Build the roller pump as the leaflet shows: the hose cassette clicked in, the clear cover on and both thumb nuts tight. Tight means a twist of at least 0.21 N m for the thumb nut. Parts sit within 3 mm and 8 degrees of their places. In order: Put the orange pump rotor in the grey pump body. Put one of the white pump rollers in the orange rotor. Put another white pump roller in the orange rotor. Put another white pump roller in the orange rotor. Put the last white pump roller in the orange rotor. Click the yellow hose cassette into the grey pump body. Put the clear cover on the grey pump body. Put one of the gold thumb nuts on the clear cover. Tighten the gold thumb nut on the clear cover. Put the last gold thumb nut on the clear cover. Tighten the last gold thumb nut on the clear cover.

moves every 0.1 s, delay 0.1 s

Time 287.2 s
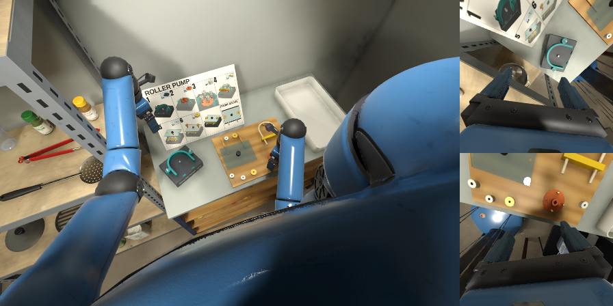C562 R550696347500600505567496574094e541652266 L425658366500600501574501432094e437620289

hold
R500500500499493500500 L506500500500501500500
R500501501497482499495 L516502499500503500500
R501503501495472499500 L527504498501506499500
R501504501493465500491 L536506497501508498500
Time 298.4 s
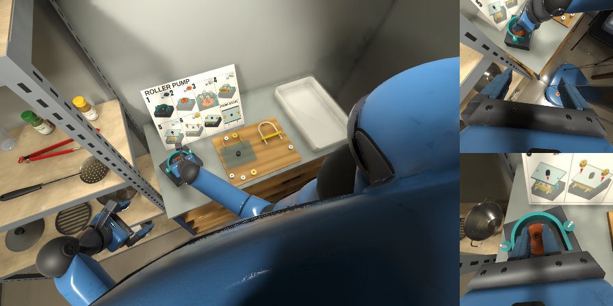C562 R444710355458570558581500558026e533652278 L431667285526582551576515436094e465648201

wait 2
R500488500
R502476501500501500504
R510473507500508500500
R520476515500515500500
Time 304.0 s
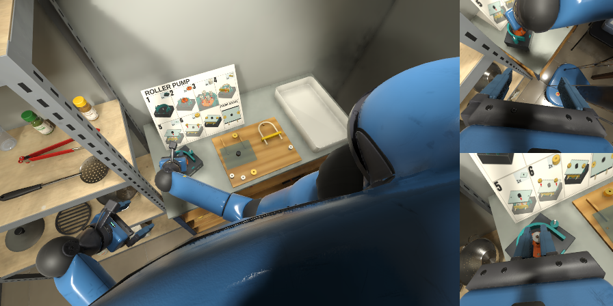C562 R445703356494566575600500508019e521650281 L431667285526582551576515436094e465648201

R500503500
R500500500500500500500
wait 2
R500500502
R500500505
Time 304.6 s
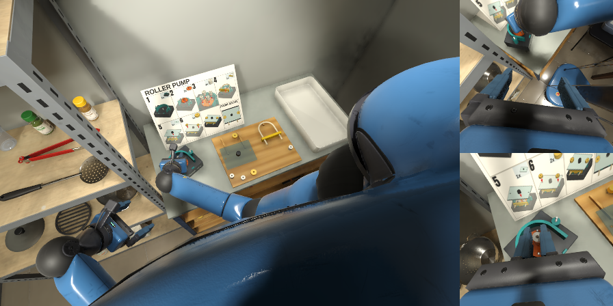C562 R445703356493566574600500509019e521649281 L431667285526582551576515436094e465648201

R500500506
R500501505
R500501505
R499500505
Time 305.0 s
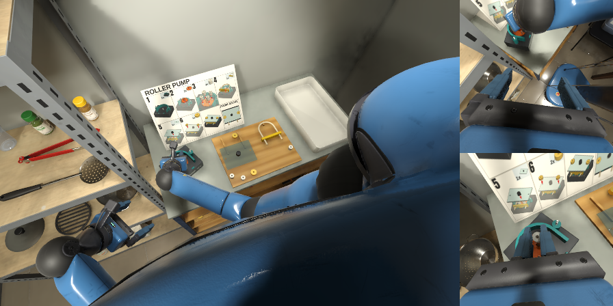C562 R445704359493566574600500509019e520649282 L431667285526582551576515436094e465648200

R499500505
R500500505
R500502504
R499503503
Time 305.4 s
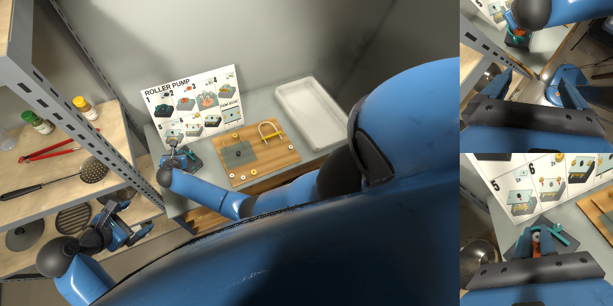C562 R445704361493566574600500509019e519649283 L431667285526582551576515436094e465648200

R500504502
R500505500
R500505500
R500505500
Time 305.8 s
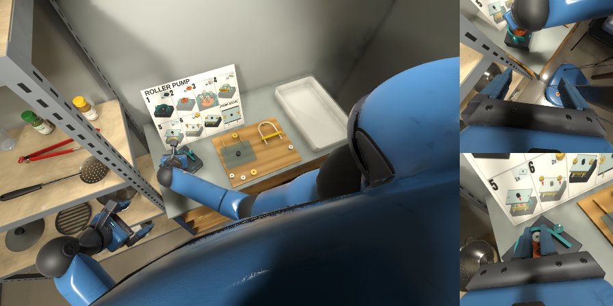C562 R445706362493566575600500509019e518648283 L431667285526582551576515436094e465648200

R501505500
R500505500
R500505500
R500505499
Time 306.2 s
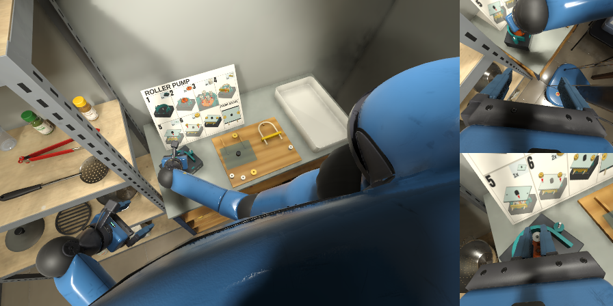C562 R445709362493566575600500509019e518648284 L431667285526582551576515436094e465648200

hold
R500500500
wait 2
R500500500500500500515
R500500500500500500504
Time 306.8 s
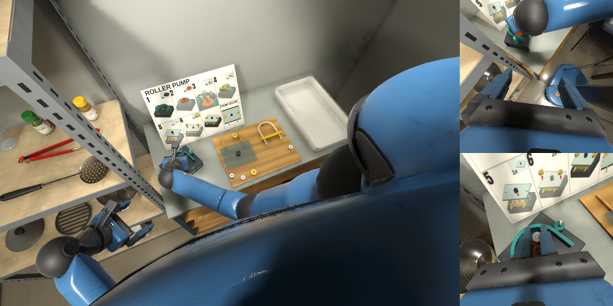C562 R445710362493566574600500509019e518648284 L431667285526582551576515436094e465648200

hold
hold
hold
hold
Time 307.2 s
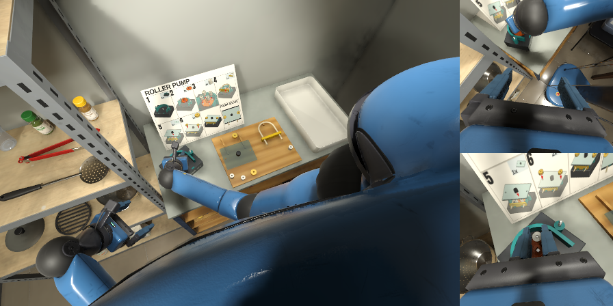C562 R445710362493566574600500509023e517648284 L431667285526582551576515436094e465648200

hold
R500489500
R503479499500499500503
R519483494
R536492489499499500506
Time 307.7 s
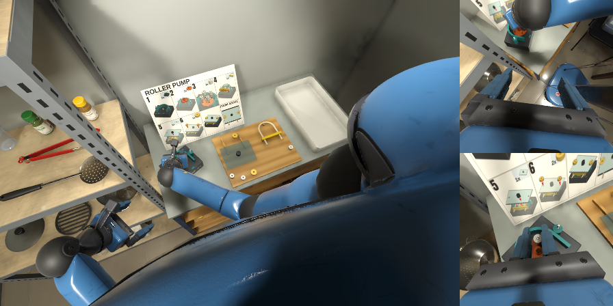C562 R448704360493567574600500510023e523650281 L431667285526582551576515436094e466648200

R544498486
R546502485500499500507
R547504484499499499500
R547503485499499499503
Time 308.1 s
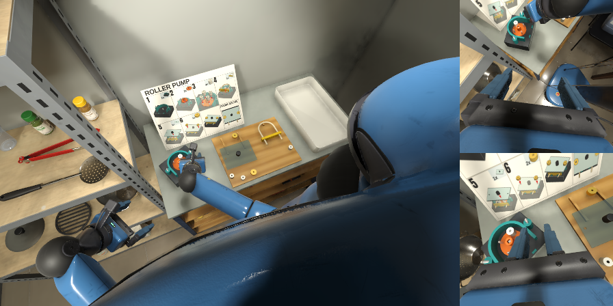C562 R468704354491568573599500511032e542652272 L430667285526582551575515436094e465648201

R546503485
R546504485500500500503
R546504485499499500500
R547503485499499500503
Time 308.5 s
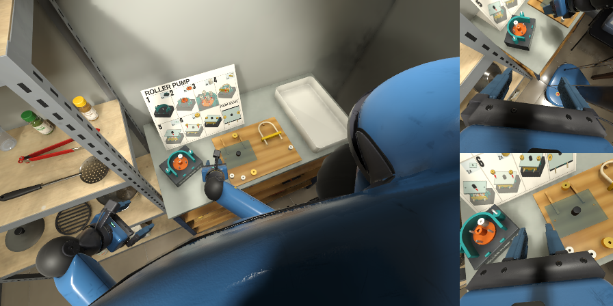C562 R489705347490569572599500513038e559650260 L431667285526582551576515436094e465648200

R547503485499499500500
R545504485
R541506487500499499500
R534508489500499499503
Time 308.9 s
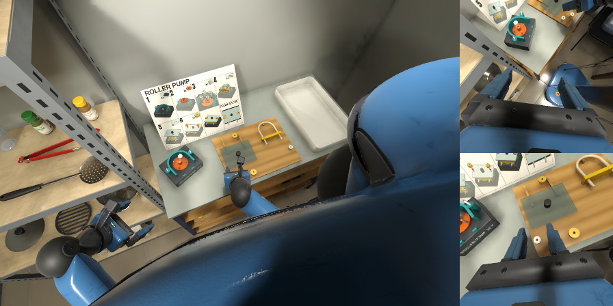C562 R509707341489570571599500515041e569644244 L430667285526582551576515436094e465648201

R523511492
R512512496
R504508499
hold
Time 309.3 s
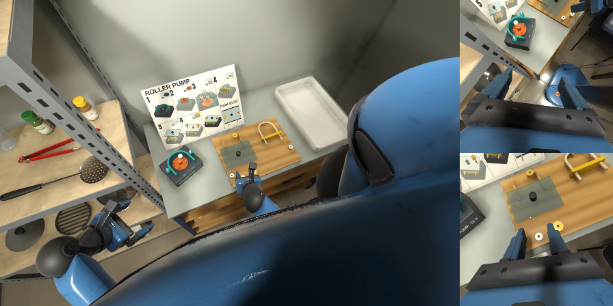C562 R515712338489570571599500515044e569642239 L431667285526582551576515436094e465648201

R500500501499500500500
hold
hold
R499511503500500500493
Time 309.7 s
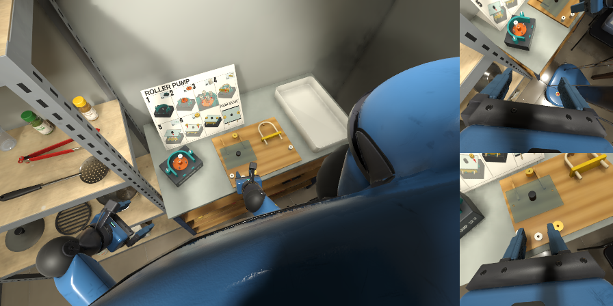C562 R515712338489571570599500515044e568642239 L431667285526582551576515436094e465648200

R499521506500500500488
R499520505
R499516502
R500509501
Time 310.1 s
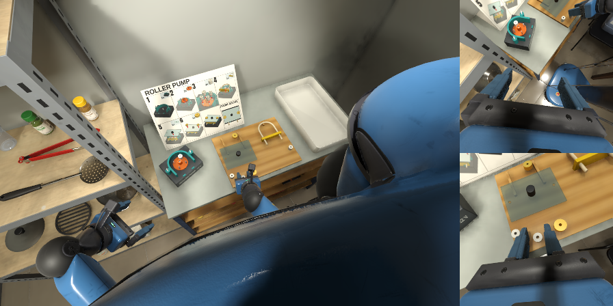C562 R515720340489570570599500515032e565644241 L431667285526582551576515436094e465648200

hold
hold
R500499499500500500468
hold
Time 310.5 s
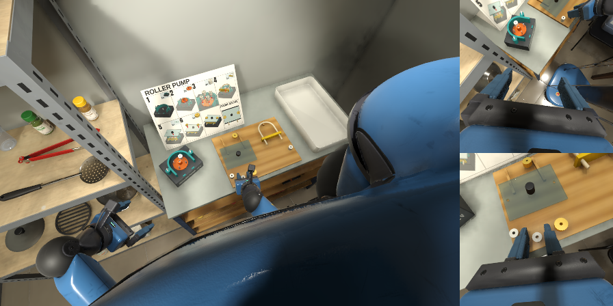C562 R515721340489570570599500515032e564644242 L431667285526582551576515436094e465648201

hold
hold
hold
hold
hold
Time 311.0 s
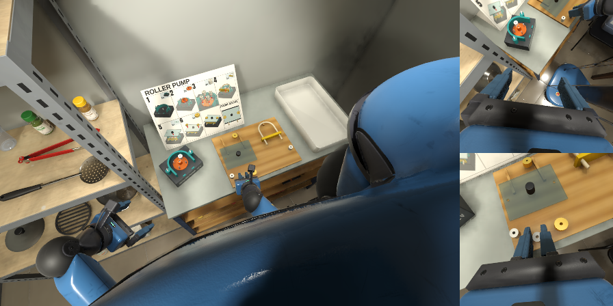C562 R515721340489571570599500515018e565644242 L431667285526582551576515436094e465648200

hold
R498488500
R493476501500499500500
R478477501500496500500
R462483502500492500500
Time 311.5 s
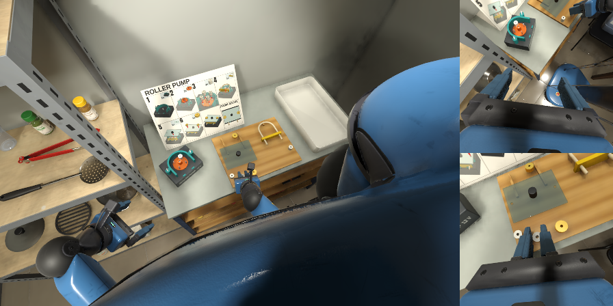C562 R512714340488571570599500516018e567644243 L431667285526582551576515436094e465648200

R453486503500490500500
R450488503500490500500
R449489503500490500500
R448490502500490500500
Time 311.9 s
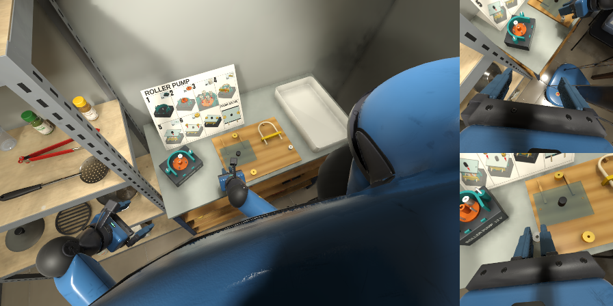C562 R492708342479570568595500530018e564648255 L431667285526582551576515436094e465648200

R449490502499490501500
R449489502499490501500
R450489502500490500500
R450489502500490500500
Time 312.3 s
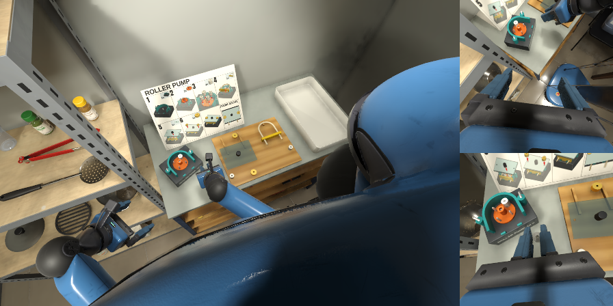C562 R468703343468570564590500544018e553651265 L431667285526582551576515436094e465648201

R453493502500490500500
R460497501500492500500
R473503500500494501500
R485507500
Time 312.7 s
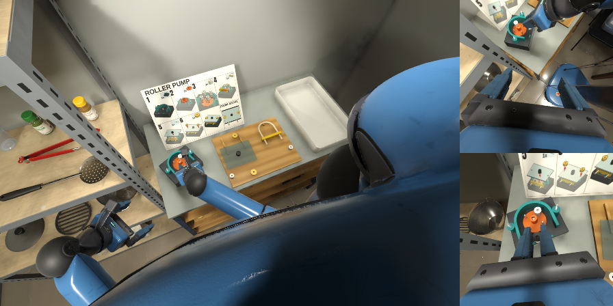C562 R449701343460570559583500556018e543652271 L431667285526582551576515436094e465648200

R494505500500499500500
hold
hold
hold
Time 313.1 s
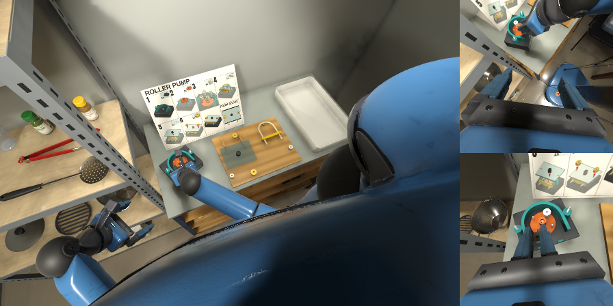C562 R447703344459570558582500557018e541652272 L431667285526582551576515436094e465648200

hold
R499501502
R498501504
R497500505
R497500505
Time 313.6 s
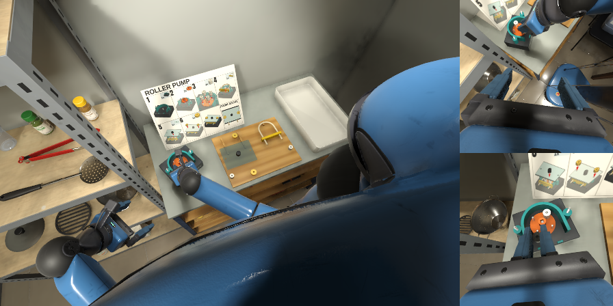C562 R446704345459570558582500557018e540652273 L431667285526582551576515436094e465648200

R497500504
R497501504
R498501504
R498501504
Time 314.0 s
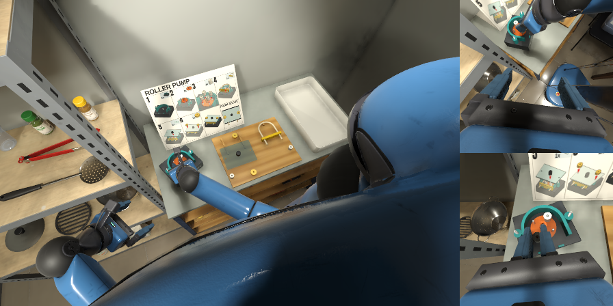C562 R445704347459570558582500557018e538652274 L431667285526582551576515436094e465648200

R497501504499499501500
R498503503
R499504501500500500500
R500505500
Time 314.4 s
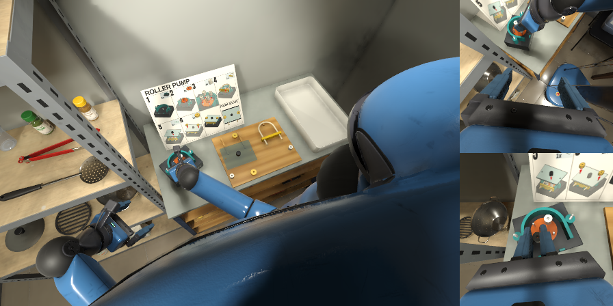C562 R444705348458570558582501558018e537652275 L431667285526582551576515436094e465648200

R500505500
R500505500
R500505500
R501505499
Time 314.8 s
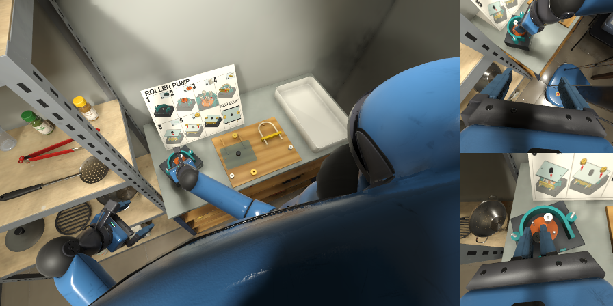C562 R444708348459570558582501558018e536652275 L431667285526582551576515436094e465648200

R501505499
R500505500
R500503500
hold
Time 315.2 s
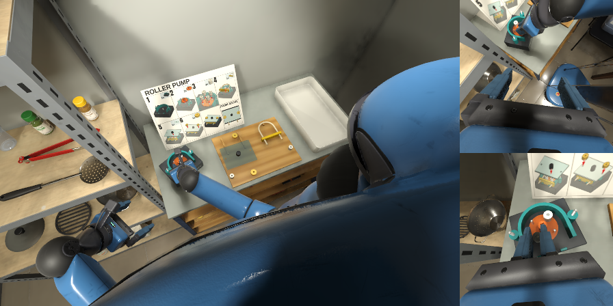C562 R444710348459570558582501558018e536652275 L431667285526582551576515436094e465648200

hold
R500500500500500500514
R500500500500500500504
hold
hold
